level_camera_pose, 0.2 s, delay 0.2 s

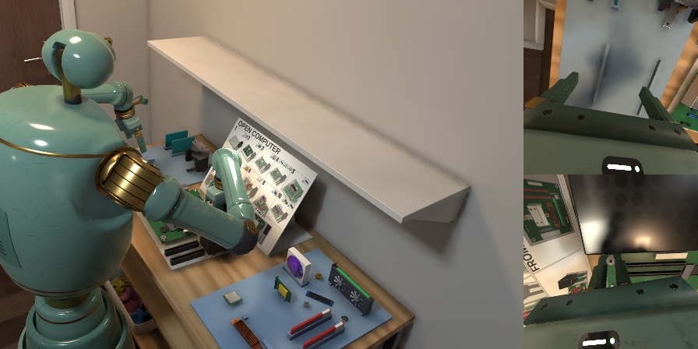R -27 910 1179, 0 100 0, -73 0 -68, 15. L -373 841 1487, 20 97 16, 63 0 -78, 110. Base. Camera 964, 6 53 85, 99 -11 0
R493728545500600500427500432015 L407710622520597516563500422110 B500500500

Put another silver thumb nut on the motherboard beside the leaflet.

R493729545500600500427500432000
